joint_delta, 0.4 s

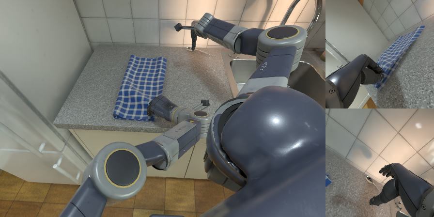R joints 69 92 -108 48 60 -29 52, 589 -710 141, 26 -26 -93, 66 -66 37, 86, tips 14 -4 125, 21 97 126, 4 97 125, -12 98 122, -28 98 106. L joints -66 76 -120 20 44 -81 111, 430 -324 34, 52 5 -85, -85 -7 -52, 0, tips 16 -45 124, 23 -53 127, 5 -50 125, -13 -47 122, -28 -49 109. Torso joints 627. Camera 88 -53 575, 47 -42 -77, -67 -75 0

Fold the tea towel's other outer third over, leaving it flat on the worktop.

R500500500500500500500499t500500500i500500500m500500500r500500500 L500495501489498509497501t503467481i496522490m500508495r500500500l500500500
